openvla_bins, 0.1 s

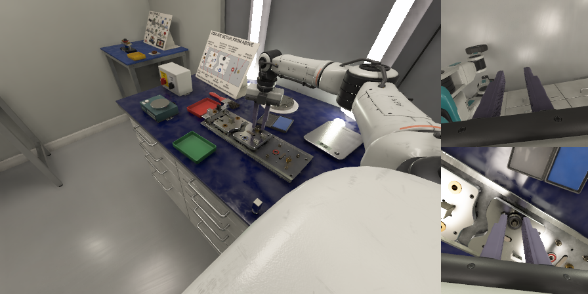R 162 -91 767, 0 73 68, 91 28 -29, 27. L -365 252 180, 0 73 69, -66 -51 54, 35. Base. Head -43 43. Camera 512, 0 -73 -68

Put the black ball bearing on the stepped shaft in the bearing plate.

128 129 129 128 128 128 44 128 128 128 128 128 128 70 128 128 128 128 128
